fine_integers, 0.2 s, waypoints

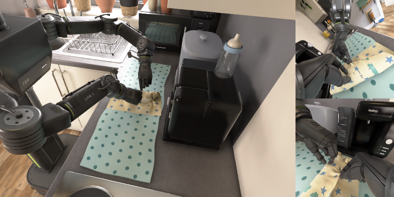R 553 64 53, -2 55 -84, 100 2 -1, 0, tips 11 34 106, 14 44 106, 5 37 53, -8 36 47, -18 35 43. L 562 123 65, 1 -14 -99, -21 97 -14, 1, tips 13 -30 105, 13 -49 105, 5 -37 62, -8 -34 56, -18 -33 50. Camera 709 -511 615, -13 71 -69, 98 21 3
55263,6436,5300,-18749,-19005,-5440,0,1128,3421,10579,1376,4409,10576,544,3745,5319,-831,3567,4719,-1806,3486,4294,56155,12325,6478,3336,-31094,2236,73,1272,-2959,10491,1336,-4900,10450,525,-3684,6236,-838,-3373,5553,-1805,-3285,5001

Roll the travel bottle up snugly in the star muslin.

55281,5874,4828,-18740,-19001,-5435,0,1424,5801,9666,1865,2161,9471,545,3746,5307,-855,3554,4734,-1755,3406,4354,56130,12334,6317,3326,-31084,2196,135,1278,-2944,10495,1315,-5032,10461,528,-3679,6314,-823,-3382,5617,-1772,-3354,5016
